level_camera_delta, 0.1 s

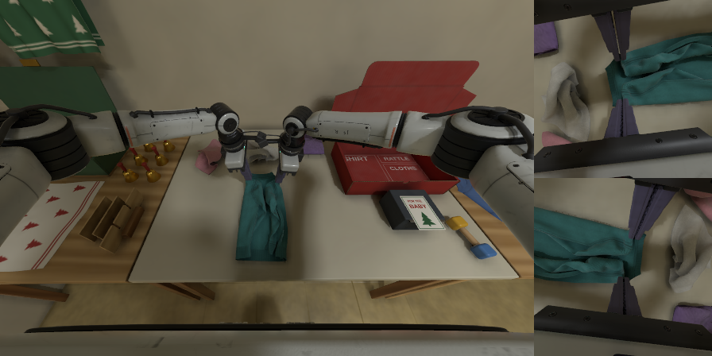R 43 499 416, -13 98 13, 0 -13 99, 2. L -69 494 426, 15 98 13, -1 13 -99, 2. Base. Head 0 50. Camera 552, 0 77 64, 100 0 0

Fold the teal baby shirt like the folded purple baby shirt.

R500494496504500502503 L500495496504500501499 B500500500 E500500
